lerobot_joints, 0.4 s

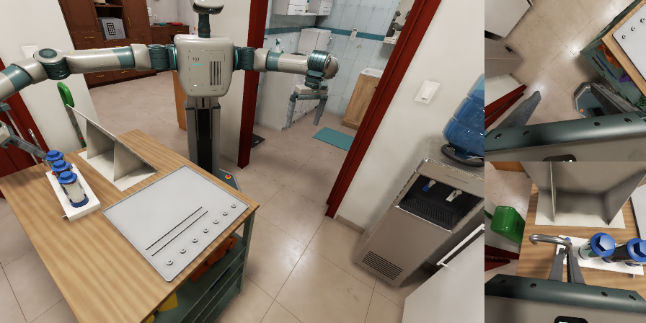R joints 96 76 -120 45 122 -101 -154, 395 -746 138, -25 43 -87, 87 49 0, 9. L joints 93 55 -77 103 -85 104 -131, 586 344 298, 0 0 -100, 0 -100 0, 128. Torso joints 756. Base. Camera 1352 -198 727, -76 27 -60, 28 96 8
{"right_j1.pos": 95.9, "right_j2.pos": 76.0, "right_j3.pos": -120.3, "right_j4.pos": 45.2, "right_j5.pos": 122.0, "right_j6.pos": -100.7, "right_j7.pos": -154.1, "right_grip.pos": 7, "left_j1.pos": 93.0, "left_j2.pos": 54.5, "left_j3.pos": -77.4, "left_j4.pos": 102.5, "left_j5.pos": -84.9, "left_j6.pos": 104.2, "left_j7.pos": -131.2, "left_grip.pos": 100, "t1.pos": 755.6, "forward.pos": 0.0, "left.pos": 0.0, "turn_left.pos": 0.0}

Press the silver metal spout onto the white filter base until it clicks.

{"right_j1.pos": 93.1, "right_j2.pos": 75.3, "right_j3.pos": -120.0, "right_j4.pos": 44.1, "right_j5.pos": 123.6, "right_j6.pos": -99.6, "right_j7.pos": -155.3, "right_grip.pos": 0, "left_j1.pos": 93.0, "left_j2.pos": 54.5, "left_j3.pos": -77.4, "left_j4.pos": 102.6, "left_j5.pos": -84.9, "left_j6.pos": 104.2, "left_j7.pos": -131.1, "left_grip.pos": 100, "t1.pos": 755.6, "forward.pos": 0.0, "left.pos": 0.0, "turn_left.pos": 0.0}
